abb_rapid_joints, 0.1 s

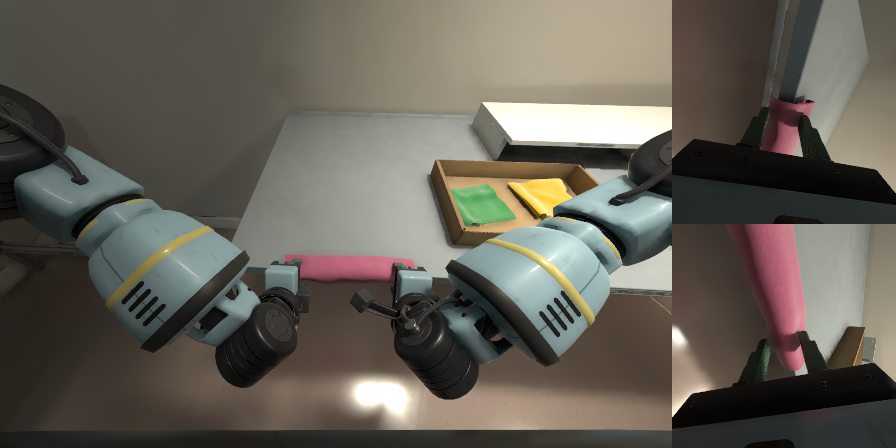R joints 128 22 -130 138 24 -94 43, 449 -125 1, 78 -5 -62, 62 -4 78, 42. L joints 134 14 -133 134 -155 86 45, 458 81 1, 78 -5 -62, 62 -4 78, 42. Torso joints 340. Base. Head 0 49. Camera 214 0 438, 66 0 -75, 0 -100 0
T_ROB_R: MoveAbsJ [128.4,22.3,-129.7,137.7,23.8,-94.4,42.7], vmax, fine, tool0;
T_ROB_R: g_MoveTo 41.6;
T_ROB_L: MoveAbsJ [134.0,14.0,-132.8,134.1,-154.5,86.1,45.1], vmax, fine, tool0;
T_ROB_L: g_MoveTo 41.6;
Set_torso [339.8];
Set_base [0.0,0.0,0.0];
Set_head [-0.1,48.7];

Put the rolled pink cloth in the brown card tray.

T_ROB_R: MoveAbsJ [128.5,20.9,-131.6,137.2,20.7,-96.5,44.7], vmax, fine, tool0;
T_ROB_R: g_MoveTo 33.7;
T_ROB_L: MoveAbsJ [133.3,12.9,-134.0,133.6,-158.0,89.2,46.4], vmax, fine, tool0;
T_ROB_L: g_MoveTo 33.4;
Set_base [0.2,0.0,0.0];
